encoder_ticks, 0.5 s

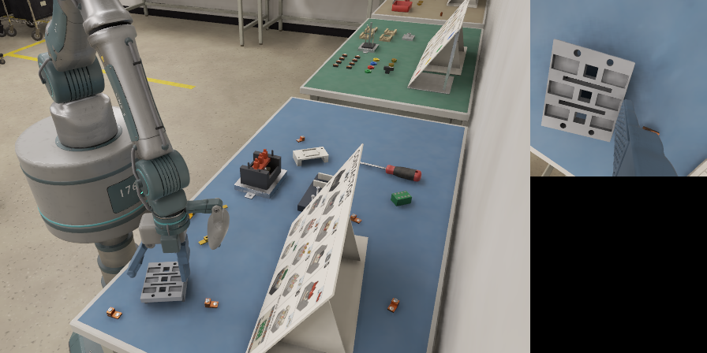R joints 20 41 113 0 25 35, 501 -175 58, 1 -1 -100, 82 57 1, 90. Torso joints 269. Base. Camera 993 -595 732, -45 69 -57, 84 54 -2
2279,2511,3335,2047,2335,2446,90,269,0,0,2048

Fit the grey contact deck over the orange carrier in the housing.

2276,2509,3337,2047,2335,2449,90,269,0,0,2048
